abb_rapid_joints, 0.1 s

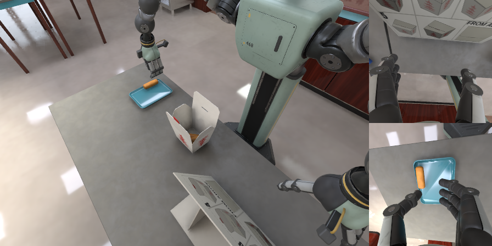R joints 142 50 -142 119 -75 20 57, 452 -354 977, -1 -11 -99, 1 99 -11, 36, tips 0 -27 145, 23 26 147, 0 26 146, -23 26 147. L joints -24 143 12 94 -61 44 -146, 517 448 1070, 0 0 -100, 0 -100 0, 126, tips 0 76 145, 23 -74 147, 0 -74 147, -23 -74 147. Torso joints 677. Base. Camera 789 358 1531, -36 -50 -79, -78 62 -4
T_ROB_R: MoveAbsJ [142.1,50.4,-141.9,119.0,-74.6,19.7,56.7], vmax, fine, tool0;
T_ROB_R: g_MoveTo 35.9;
T_ROB_R: Set_thumb [0.0,-27.4,144.9];
T_ROB_R: Set_index [23.0,25.8,146.6];
T_ROB_R: Set_middle [0.0,26.2,146.5];
T_ROB_R: Set_ring [-23.0,26.0,146.7];
T_ROB_L: MoveAbsJ [-24.4,142.6,11.7,94.2,-61.0,44.5,-146.2], vmax, fine, tool0;
T_ROB_L: g_MoveTo 126.1;
T_ROB_L: Set_thumb [0.0,75.7,144.9];
T_ROB_L: Set_index [23.0,-74.1,146.5];
T_ROB_L: Set_middle [0.0,-74.1,146.5];
T_ROB_L: Set_ring [-23.0,-74.1,146.5];
Set_torso [677.2];
Set_base [0.0,0.0,0.0];

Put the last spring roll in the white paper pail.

T_ROB_R: MoveAbsJ [141.9,53.2,-145.3,118.5,-74.2,15.6,52.2], vmax, fine, tool0;
T_ROB_R: g_MoveTo 37.0;
T_ROB_R: Set_thumb [0.0,-27.6,144.8];
T_ROB_R: Set_index [23.0,25.2,146.5];
T_ROB_R: Set_middle [0.0,26.4,146.4];
T_ROB_R: Set_ring [-23.0,25.3,146.6];
T_ROB_L: MoveAbsJ [-24.5,142.6,11.7,94.2,-61.0,44.4,-146.2], vmax, fine, tool0;
Set_base [0.0,0.1,0.0];
